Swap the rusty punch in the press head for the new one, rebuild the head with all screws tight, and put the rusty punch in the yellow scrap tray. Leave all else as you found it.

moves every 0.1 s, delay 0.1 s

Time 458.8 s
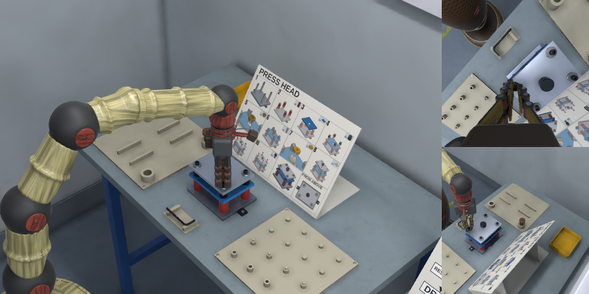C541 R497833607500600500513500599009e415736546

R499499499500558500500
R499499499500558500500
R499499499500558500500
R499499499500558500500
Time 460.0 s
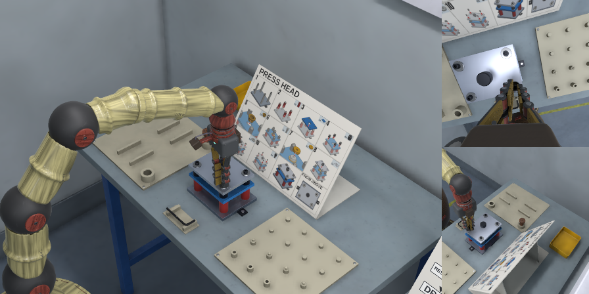C541 R497833607501600500539500408009e415736546

R498499499500558500500
R498499499500558500500
R498499499500558500500
R498499499500558500500
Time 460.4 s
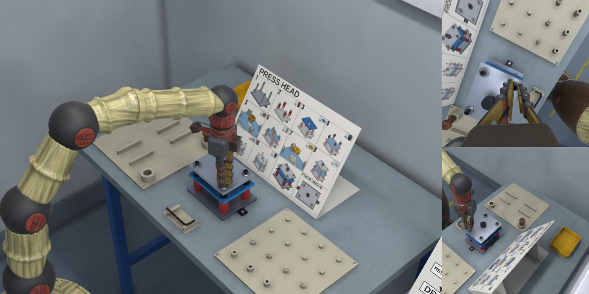C541 R497833607500600500454500411009e415736546

R498499499500558500500
R499499500500558500500
R499499500500558500500
R499499500500557500500
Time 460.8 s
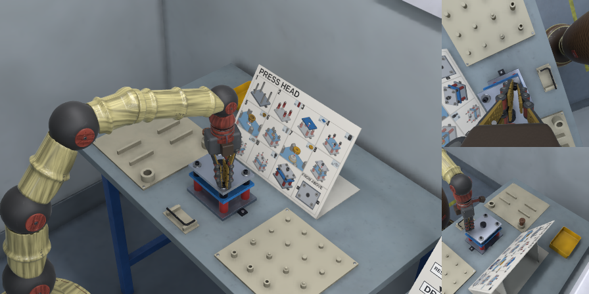C541 R497833607500600500403500478009e415736546

R499499499500557500500
R499499499500554500512
R499499499500535500500
R499499499500514500500
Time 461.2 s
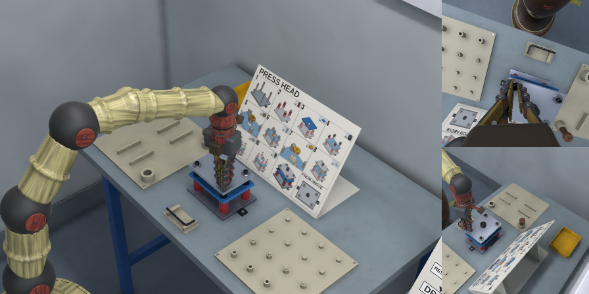C541 R497833607500600500416500554009e415736546

hold
hold
R499498500500500500500
hold
hold
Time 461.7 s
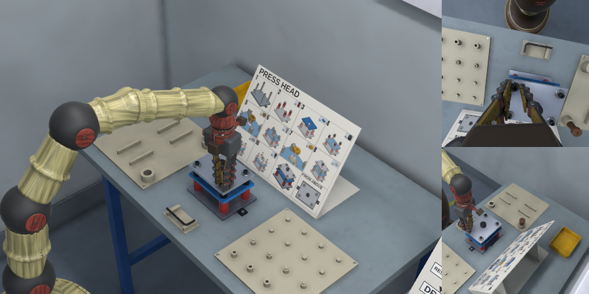C541 R497833607500600500420500560021e415736546

hold
R499498499500476499500
R499498499500452500500
R499498499500443500500
R500498499500442500500
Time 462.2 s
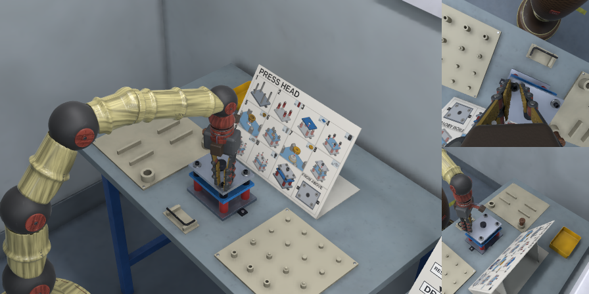C541 R496833607500600500404500528021e415736546

R499498499500441500500
R499498499500441500500
R499499499500442500500
R500499499500442500500
